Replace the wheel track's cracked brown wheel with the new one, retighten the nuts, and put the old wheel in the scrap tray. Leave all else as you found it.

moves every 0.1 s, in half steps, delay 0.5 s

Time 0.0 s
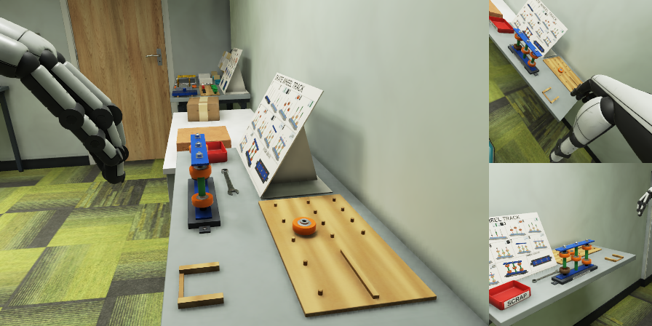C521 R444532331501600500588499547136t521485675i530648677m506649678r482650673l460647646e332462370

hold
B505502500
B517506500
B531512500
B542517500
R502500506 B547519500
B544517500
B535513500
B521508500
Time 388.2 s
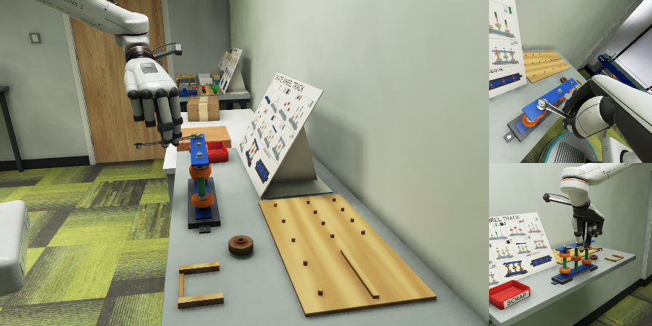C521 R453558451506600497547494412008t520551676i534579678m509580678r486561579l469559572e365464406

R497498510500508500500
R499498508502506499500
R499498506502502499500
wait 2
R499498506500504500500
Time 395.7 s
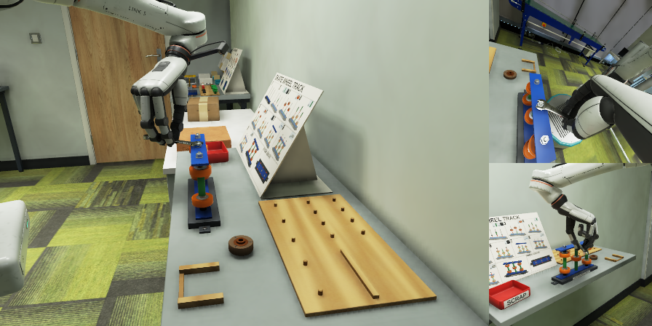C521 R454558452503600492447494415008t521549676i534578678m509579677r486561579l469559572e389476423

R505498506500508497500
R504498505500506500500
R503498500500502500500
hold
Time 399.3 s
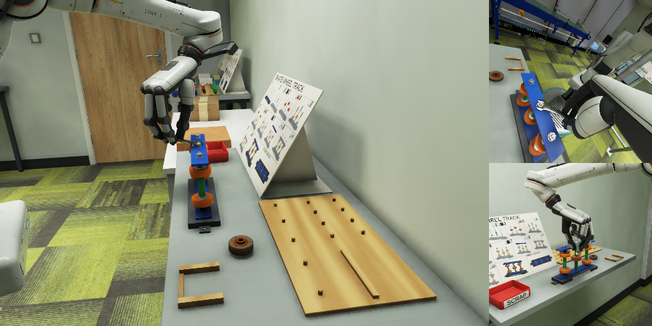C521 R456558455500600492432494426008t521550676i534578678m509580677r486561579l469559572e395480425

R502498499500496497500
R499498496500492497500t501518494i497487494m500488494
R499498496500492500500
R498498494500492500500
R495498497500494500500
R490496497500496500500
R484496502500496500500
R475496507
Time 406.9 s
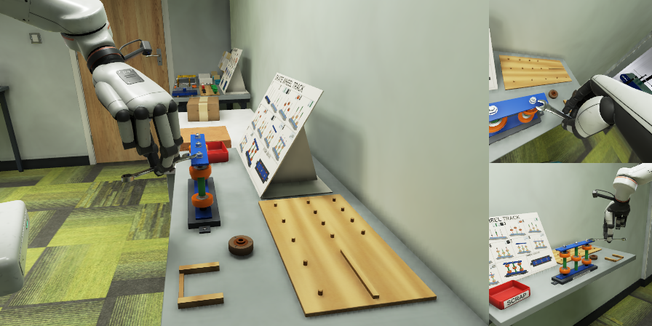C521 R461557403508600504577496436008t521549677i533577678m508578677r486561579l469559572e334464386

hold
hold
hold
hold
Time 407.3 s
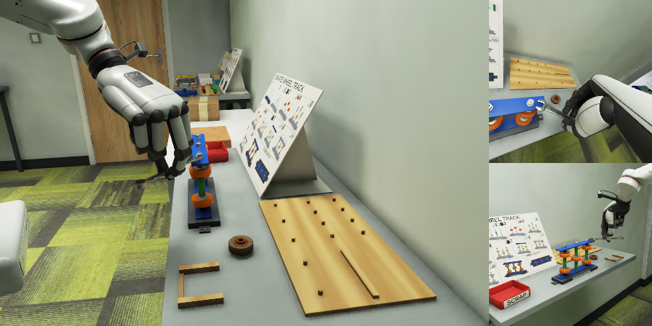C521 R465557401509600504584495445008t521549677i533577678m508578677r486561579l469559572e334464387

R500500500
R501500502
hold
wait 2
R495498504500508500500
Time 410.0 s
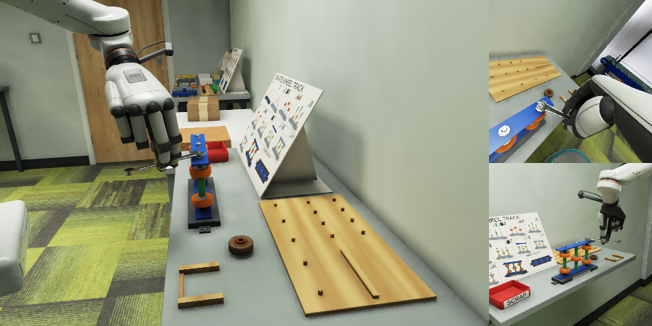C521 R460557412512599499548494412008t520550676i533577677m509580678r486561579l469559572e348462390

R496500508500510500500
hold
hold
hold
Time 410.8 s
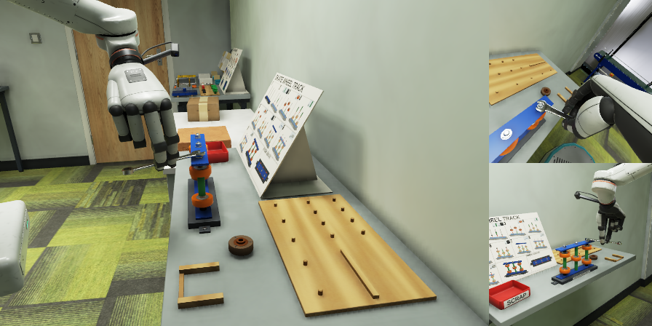C521 R459558413511599498542494409008t520550676i533577677m509580678r486561579l469559572e351462391

hold
hold
R498500507500506500500
R496500508500510500500
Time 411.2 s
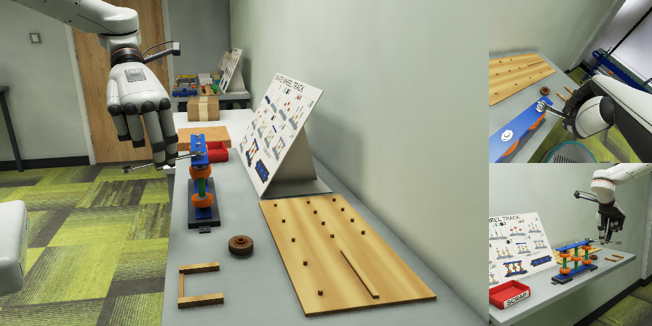C521 R459557414511599499538495408008t520550676i533577677m509580678r486561579l469559572e352462392

R496500508
hold
hold
hold
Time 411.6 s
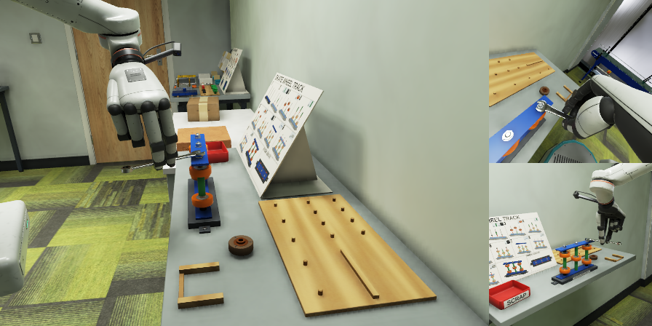C521 R459557414511599498537494407008t520550676i533577677m508580678r486561579l469559572e353462392

R498500507502506499500
R497498510502510499500
R499498508501508502500t505519494i498489496m500487493
R499500506
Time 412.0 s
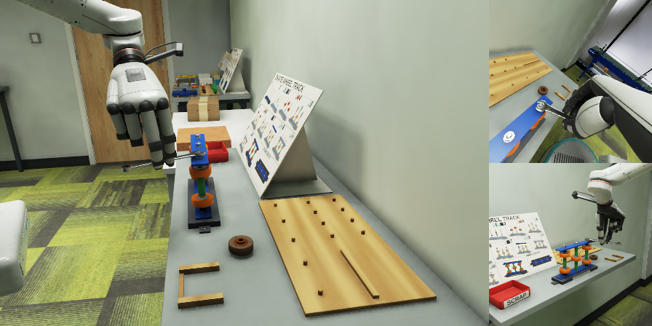C521 R458558415511599497533494406008t520550676i533577677m508580678r486561579l469559572e354462393

hold
hold
R498498507502502499500
R499498508502506499500
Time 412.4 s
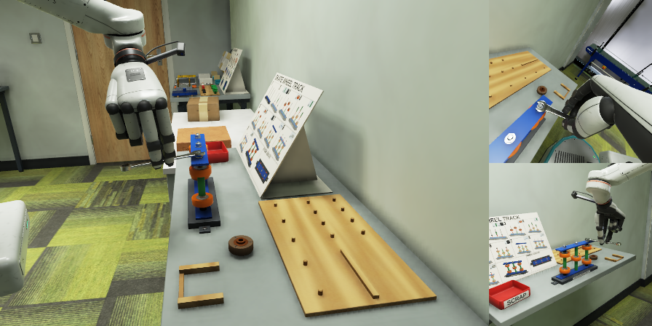C521 R458557415511599497529494405008t520550676i533577677m508580678r486561579l469559572e355462394

R499500508
hold
Rt505518494m498484492
hold
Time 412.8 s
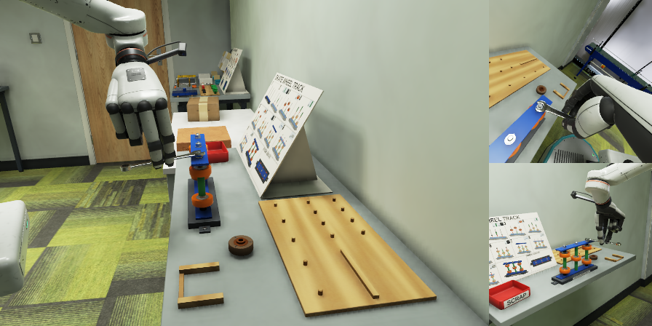C521 R458558415510599497528494404008t520550676i534578677m510581678r486561579l469559572e356462394

hold
R499500506500496500500
R500500503500494500500
R501498502503494500500
R503498500503492500500
R503500500500492500500
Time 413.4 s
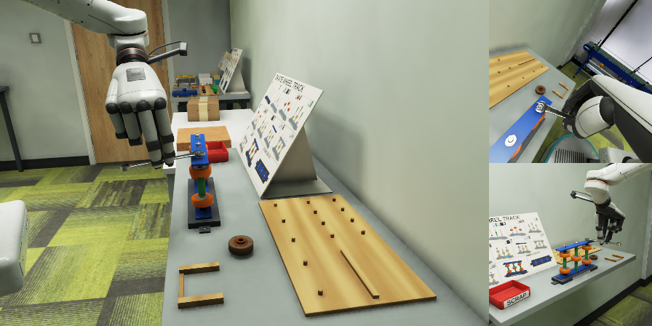C521 R458558416511599497526494404008t520551676i534578678m509582678r486561579l469559572e356462395

R503500498500492500500t506519494m499486493
R503500498500492500500
R503498498502494499500
R501498494502496499500
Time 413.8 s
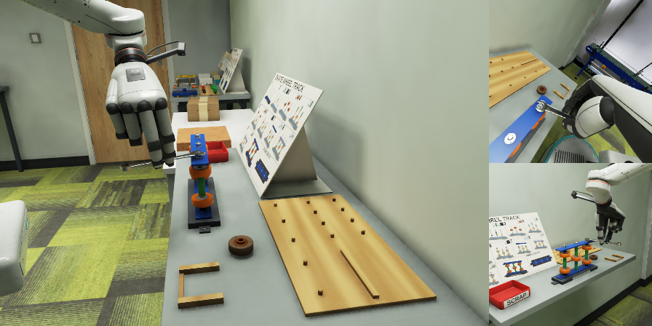C521 R458557415511599498530495405008t521550676i534578678m509581677r486561579l469559572e355462394

R495498491
R485498484
R474498477
R465492469
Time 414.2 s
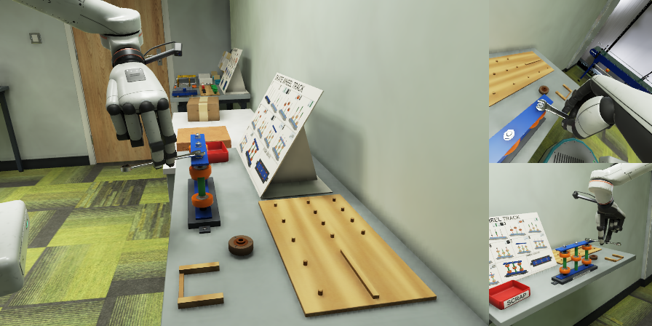C521 R458558415510599498536494407008t521549677i534577677m509579677r486561579l469559572e353462393

R463486466t504521493i497489496m499489495
R473480473498502501500
R491480482498508501500t502522493m499492496
R511496481498520501500
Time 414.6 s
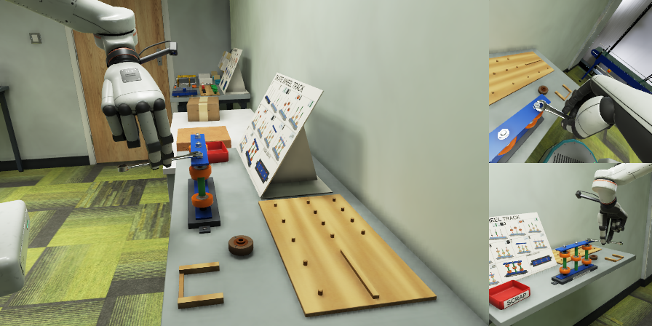C521 R455557412511599499537495407008t522549677i534577677m509578676r486561579l469559572e349462390

R522514473498532501500
R533530461498546501500
R541538452500556500500
R546546446500564500500
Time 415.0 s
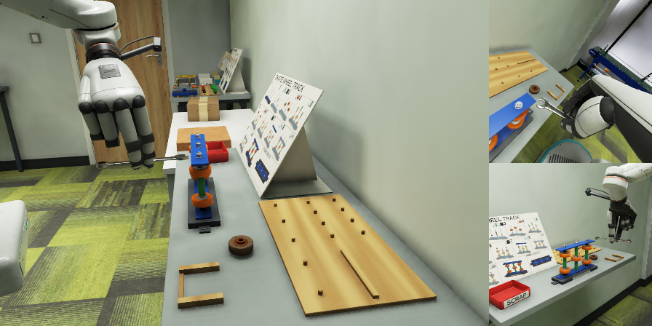C521 R449554406511599499536495407008t524548677i534578678m509577676r486561579l469559572e342463385

R548546445497566500500
R550546443497566500500
R547546443497566500500t501521493m499492496
R548548442499568498500
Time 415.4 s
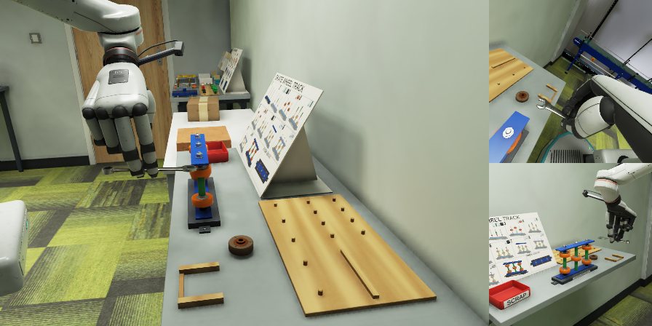C521 R456559398509599495502495400008t523548677i534578678m509577676r486561579l469559572e356462394

R548546442499566498500
R547544443500564500500
R544544445500562500500
R539542452499554498500
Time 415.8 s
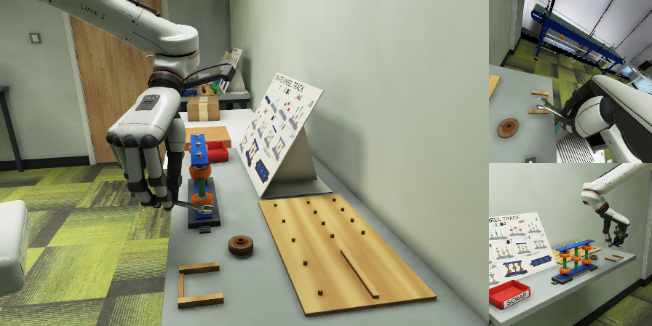C521 R466568387506599491458495409008t523548677i534578678m509577676r486561579l469559572e376465399

R530540461500542497500
R517534476500524497500
R505532491500510497500
R500526500
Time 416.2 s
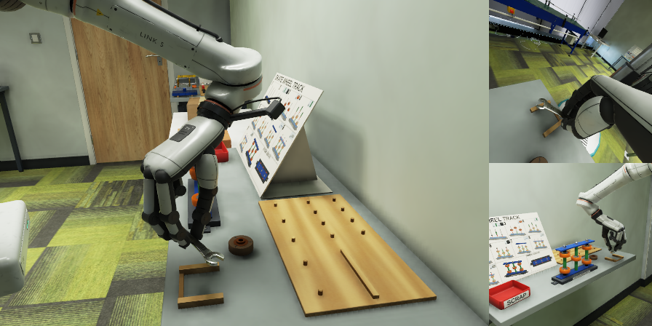C521 R477580373499599489415493447008t523548677i533578678m509577676r486561579l469559572e408481395

R498522501t500522493m499492497
R498510501
hold
hold
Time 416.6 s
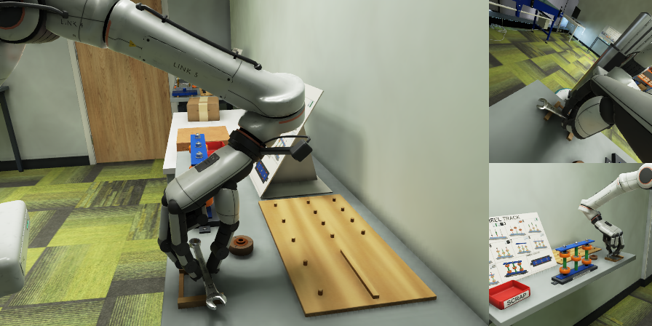C521 R482589367497599489406493468008t523548677i533578678m509577676r486561579l469559572e418491391

Rt501516495i498491497m500493497
Rt500505499i499497499m500498499
Rt500499500i500501500m500501500
Rt500499500i500501500
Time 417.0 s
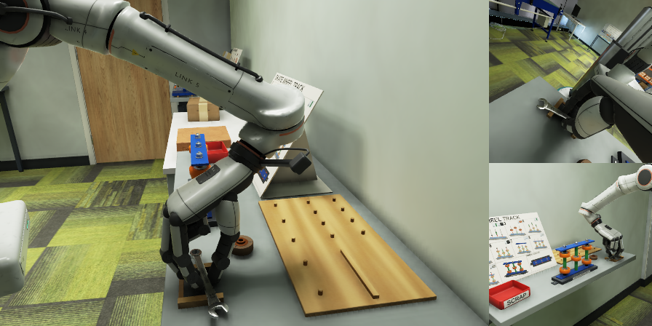C521 R482592367497599489406494467008t522549677i533578678m508578677r486561579l469559572e418491391

Rt500499500i500502500m500502500
Rt500498500i500502500m500502500
Rt500495500i500507500m500507500r500499502l500499502
Rt500492499i500510500m500509500
Rt500492500r500497508l501497507
Rt500494500m500504501r500498506l501499505
Rt500499500l502497505
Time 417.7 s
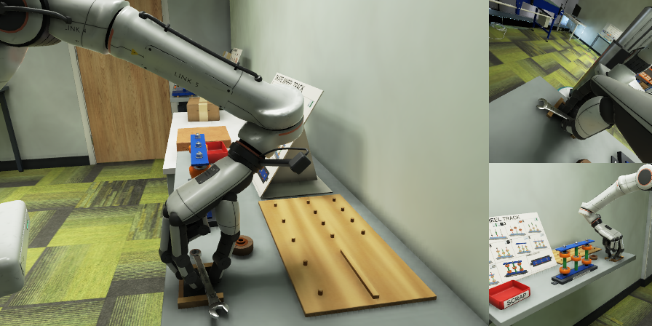C521 R482592367498599489406494467012t522547677i533580678m509580677r486561579l469559572e418491391

R497496500r500500503l501498504
R497492500t500501500
R499478498t500503500r500500503l500500503
R500462500t500503500r500500503
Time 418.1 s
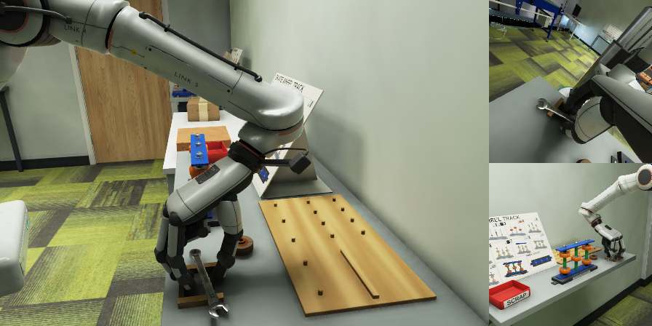C521 R482592367498599489406494467029t522539676i533590678m509589677r486558585l469556577e418491391

R498458501500492500500r500500503l501501502
R498464501500484500500r500500503
R497478500500472500500l500501501
R497490500501460502500
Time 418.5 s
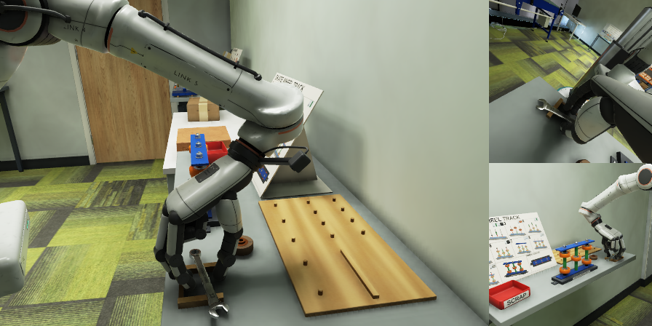C521 R482591367498599490406494467030t522539676i533591678m509590678r486558590l470554582e418491391

R497494500500448503500
R497494500500438503500
R497494500501436502500
R497494500501436502500
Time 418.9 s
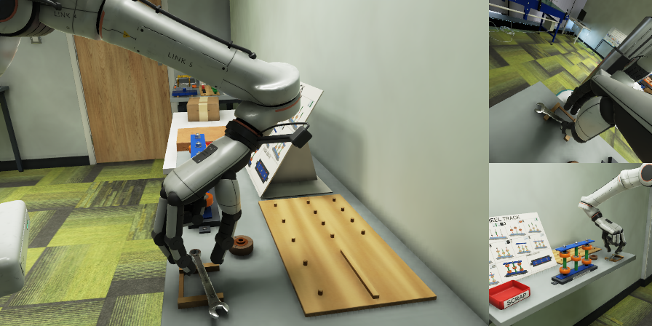C521 R482583367499599490411495455027t522542676i533591678m509590678r486558594l470555584e413486392

R497494500500436500500
R497496500500434500500
R497496500503434500500
R499494498503436500500
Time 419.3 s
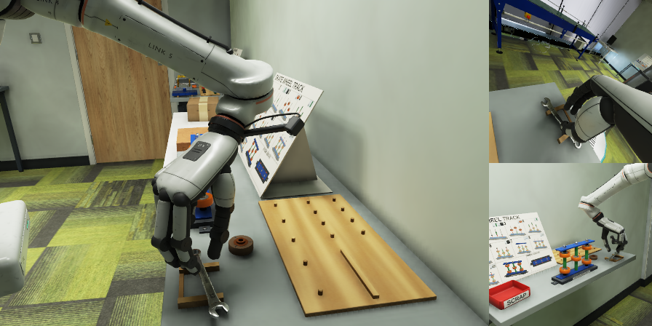C521 R482582367502600491439494421027t522542676i533591678m509590678r486558594l469556585e404478395

R499494498501436502500
R499496498501436502500
R499496498502436499500
R499494498502436499500
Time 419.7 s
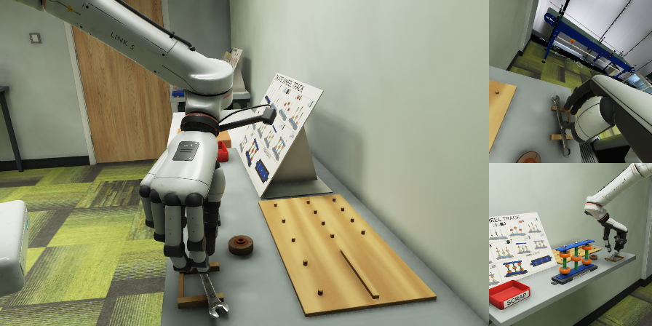C521 R483582367504600493485494401027t522542676i533591678m509590678r486558594l469556585e390470396

R496494498499436498500
R499496498499436498500
R500496500502438499500
R499496498502440499500
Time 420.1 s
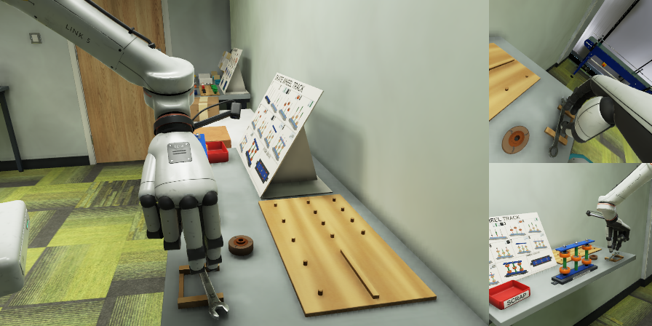C521 R483581367505600496528495404027t522542676i533591678m509590678r486558594l469556585e380466394

R499496498502454499500
R499494498500470497500
R502496499500478497500
R499496498500478500500
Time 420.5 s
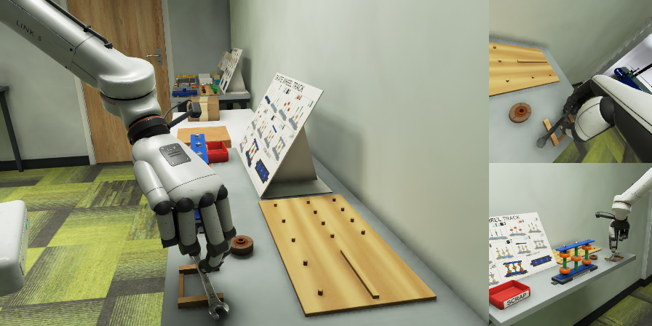C521 R483581367505600498570495429027t522542676i533591678m509590678r486558594l469556585e367463392

R499498498501478502500
R500498500502480499500
R500498500502480499500
R499498498500480500500
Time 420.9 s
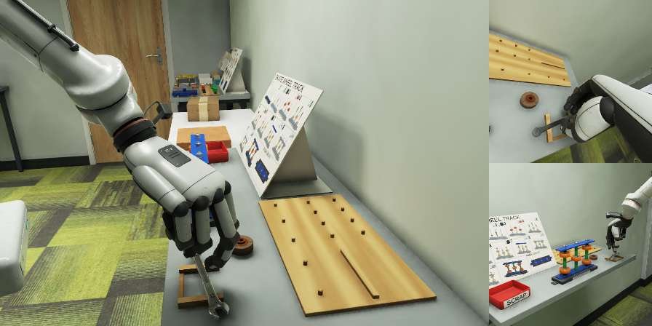C521 R483580367506600499589494455027t522542676i533591678m509590678r486558594l469556585e362462391

R502498499500482500500
R500498500500482500500
R500498500500480500500
R498498501500480500500
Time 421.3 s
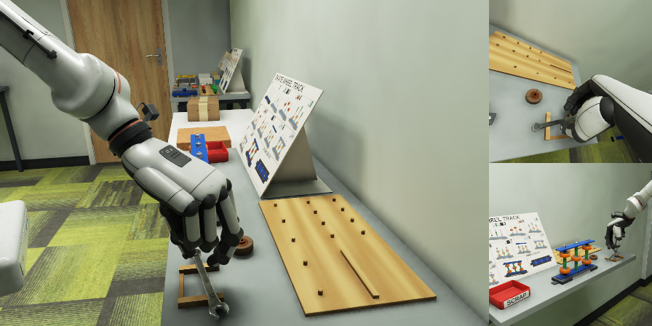C521 R483580367506600500595495470027t522542676i533591678m509590678r486558594l469556585e361462390

R498498501500478500500
R500498500500472500500
R501498502501468502500
R500498500501466502500
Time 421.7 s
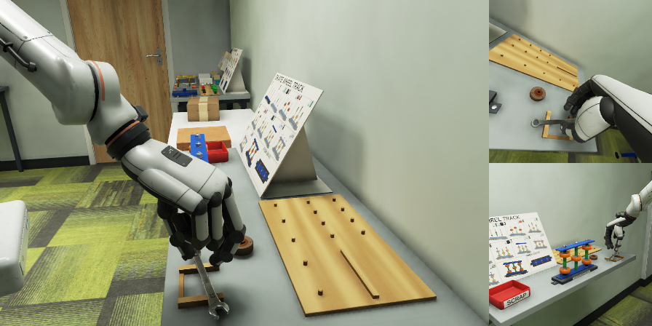C521 R483580367505600500599495484027t522542676i533591678m509590678r486558594l469556585e362462389

R500500500502464499500
R502506499502466499500
R500520500500476500500
R497532500500488500500
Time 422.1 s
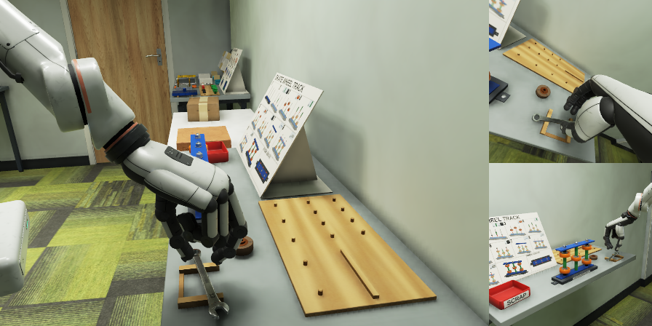C521 R483580367505600500600495504027t522542676i533591678m509590678r486558594l469556585e364463388

R498524501
R498508501501498502500
hold
R499498498500500500500
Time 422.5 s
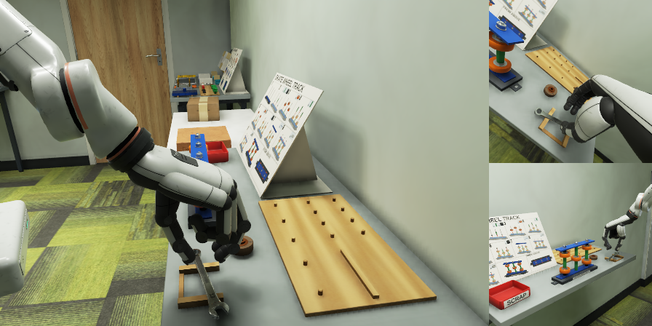C521 R484581367505600501596495529027t522542676i533591678m509590678r486558594l469556585e369464385

hold
hold
hold
hold
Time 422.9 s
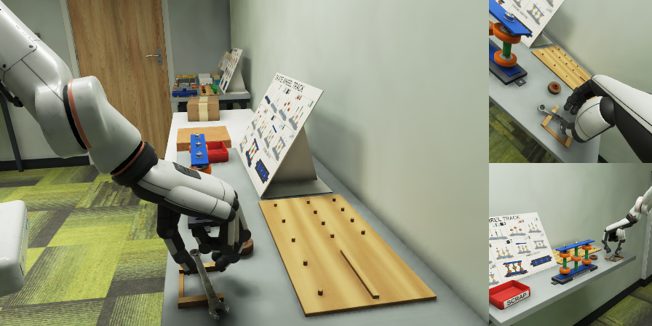C521 R483585367504600501594496532027t522542676i533591678m509590678r486558594l469556585e372465383

hold
R497498502
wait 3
R497514500500496500500
R497526500500492500500
R497528500500494500500
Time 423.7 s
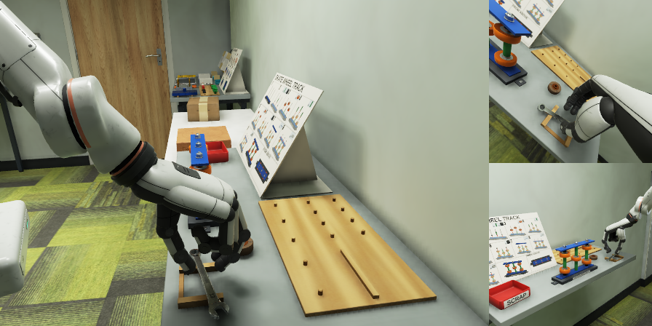C521 R483585367504600501595496532027t522542676i533591678m509590678r486558594l469556585e372465383

R497522500
R497520500
R497516500
hold
R498504501
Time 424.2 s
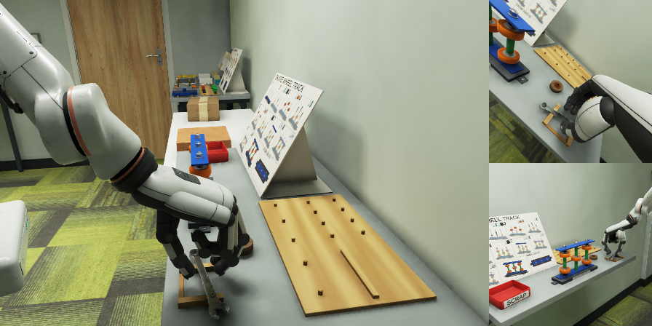C521 R483588367504600501594496535027t522542676i533591678m509590678r486558594l469556585e374465382

hold
Rt499500501
Rt499502501i500497500m500497500
R498502501t500504500i500495500m500495500
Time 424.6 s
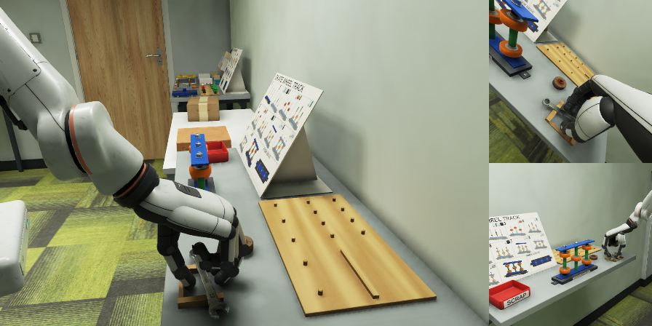C521 R483592367504600501593496536027t522542676i533591678m509590678r486558594l469556585e377466381

R498502501t500506500i500495500m500495500
Rt500507500i500495500m500495500
R501502502i500495500m500495500
R501502502t500508499i500494500m500494500
Rt500508499i500494500m500494500
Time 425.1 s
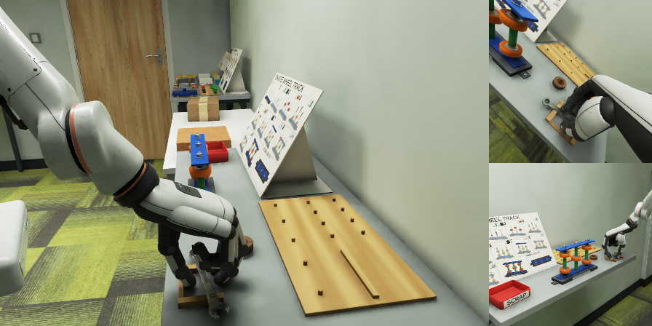C521 R483592367503600501593496536025t522543677i533589678m509589678r486558594l469556585e377466381

Rt500503499m500499499
Rt500510497i499496498m500496497r500500498l501500499
Rt501519494i498493497m500492496r500500496l501500496
Rt502526491i498490495m499489495r500500496
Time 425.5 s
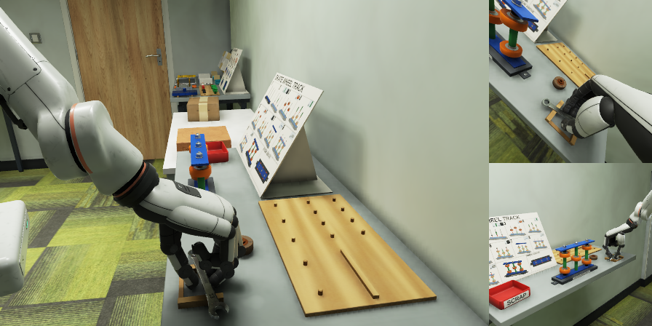C521 R483592367503600501593496536013t522548677i533582678m509582678r486558594l469556585e377466381

Rt502524491i498490496r500500496l501501496
Rt502524492i498489496m499489495r500500496l501501496
R498496501r500500496
R498478501r500501496l500501497
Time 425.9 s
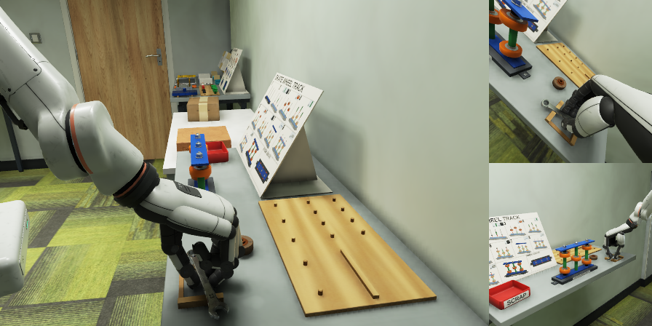C521 R483592367504600501593496536009t522549677i534579678m509580678r486558593l470556584e377466381

R500454500r500501496l500501497
R500430500
R500414500r499501496l500501497
R501396502
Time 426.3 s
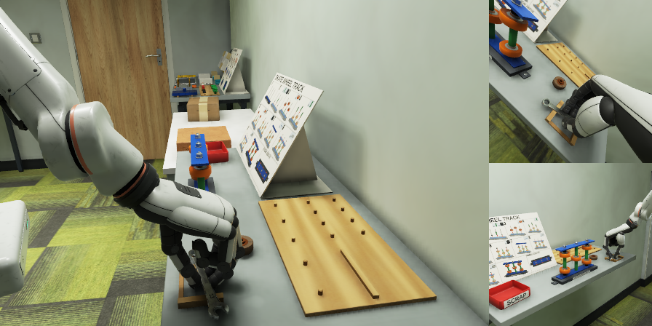C521 R483592367504600501593496536008t522551677i534580678m509580678r486557587l470557578e377466381

R501384507
R502388529r500502498l500501499
R505406555500502503500
R507438586500504503500
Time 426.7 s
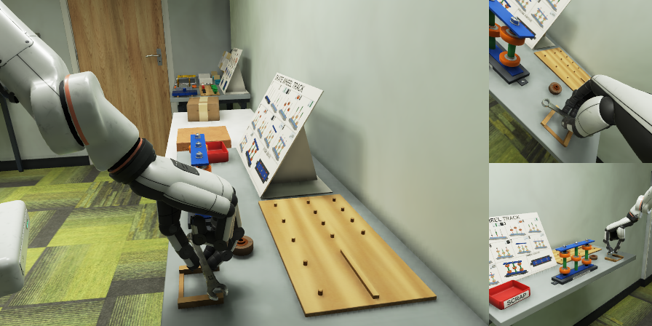C521 R483581367504600501593496536008t522551677i534580678m509580678r486558583l470558575e372464383

R506466612498506504500
R508486623498506504500
R509494625498504501500
R506500625500506500500
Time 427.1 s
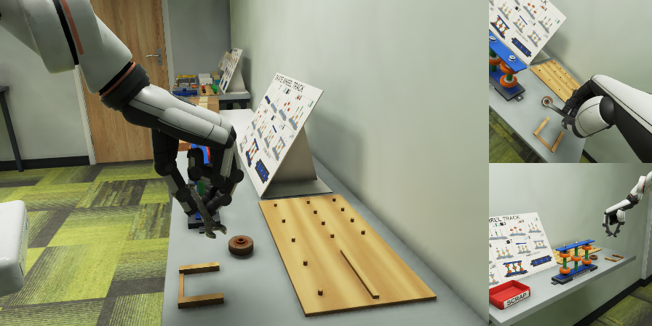C521 R483558371504600501593495536007t522551677i534580678m509580678r486560580l469559573e361462388

R506500625501506502500
R506498625501506502500
R508498623500506503500
R506498625501506502500
